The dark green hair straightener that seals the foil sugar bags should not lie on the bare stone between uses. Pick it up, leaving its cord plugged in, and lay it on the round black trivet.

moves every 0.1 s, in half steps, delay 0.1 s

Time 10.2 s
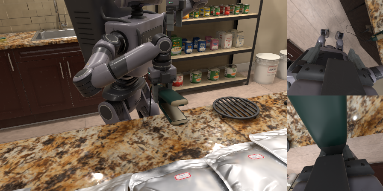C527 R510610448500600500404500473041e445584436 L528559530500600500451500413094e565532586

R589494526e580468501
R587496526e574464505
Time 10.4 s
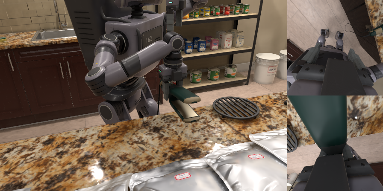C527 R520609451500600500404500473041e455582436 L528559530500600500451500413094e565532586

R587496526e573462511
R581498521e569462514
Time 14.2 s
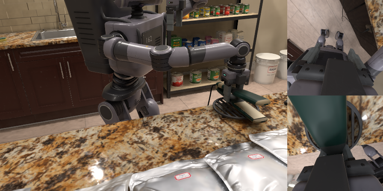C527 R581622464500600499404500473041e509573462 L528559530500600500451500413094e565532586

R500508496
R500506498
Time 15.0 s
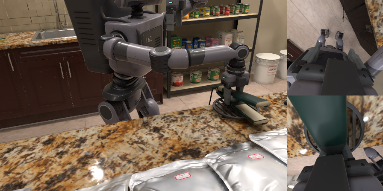C527 R581624463502600498404501473041e508574462 L528559530500600500451500413094e565532586

hold
R500498500
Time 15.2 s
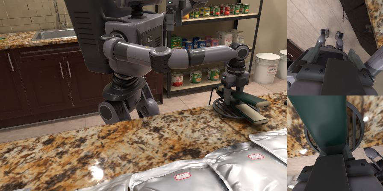C527 R581624463502600498404501473041e508574462 L528559530500600500451500413094e565532586

R500498500500500502540
R500496500500500502540
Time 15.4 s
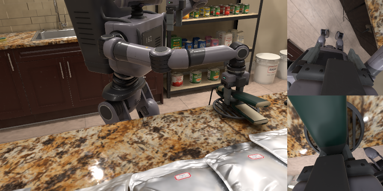C527 R581624463502600498404501473041e508574462 L528559530500600500451500413094e565532586

R500496500500500500540
R500496500500500500540
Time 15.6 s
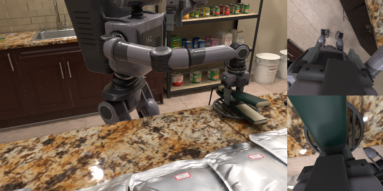C527 R581624463501600498404500473041e509574462 L528559530500600500451500413094e565532586

R500498500500502500540
R500500500500500500514
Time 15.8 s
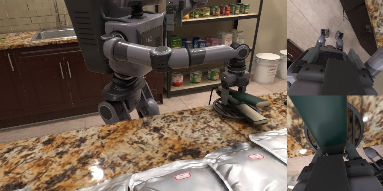C527 R581624463501600498404500473080e509574462 L528559530500600500451500413094e565532586

R500502500
R500500500500500500500
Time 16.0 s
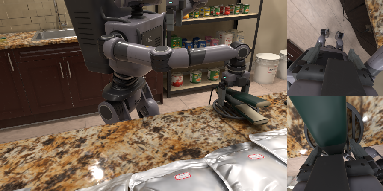C527 R581624463501600498404500473094e509574462 L528559530500600500451500413094e565532586

hold
R502496500
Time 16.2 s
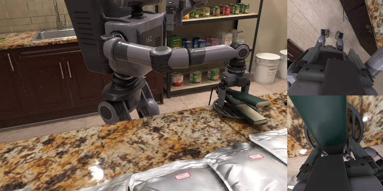C527 R581624463501600498404500473094e509574462 L528559530500600500451500413094e565532586

R502488500
R500476500
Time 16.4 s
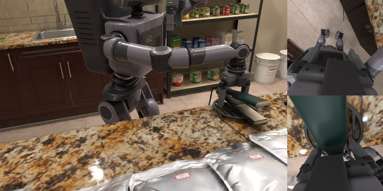C527 R581623463501600498404500473094e509574462 L528559530500600500451500413094e565532586

R498466500
R498456500
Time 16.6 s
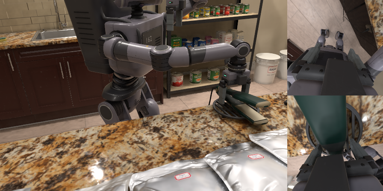C527 R581621463501600498404500473094e509573463 L528559530500600500451500413094e565532586

R498448500502500500500
R498438502
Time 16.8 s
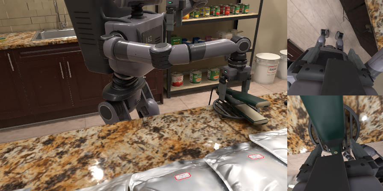C527 R581616463501600498404500473094e509570463 L528559530500600500451500413094e565532586

R496430504
R490426505
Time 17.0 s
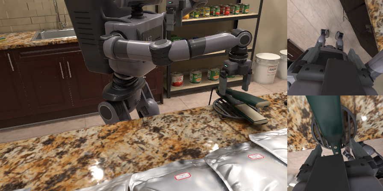C527 R581610463501600498404500473094e509567463 L528559530500600500451500413094e565532586

R482428507
R471436510
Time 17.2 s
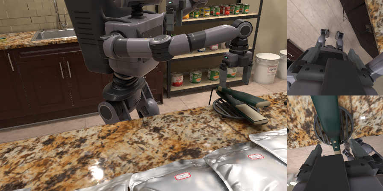C527 R580602464501600499404501473094e509563464 L528559530500600500451500413094e565532586

R463446514502500502500
R459458517e466474474
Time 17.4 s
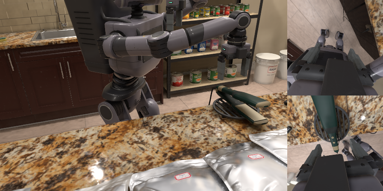C527 R577594465501600498404501473094e507560462 L528559530500600500451500413094e565532586

R457470519e462470471
R459482517e462474473
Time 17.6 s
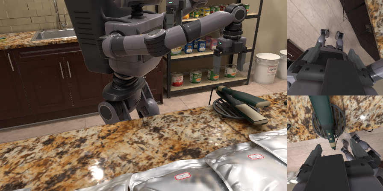C527 R572590467501600499404500473094e504557459 L528559530500600500451500413094e565532586

R465488516502500500500e467480478
R475494510e475484484
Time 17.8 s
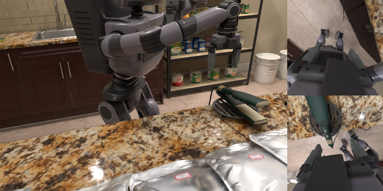C527 R568587469501600499404500473094e500554456 L528559530500600500451500413094e565532586

R484498505e488486493
hold
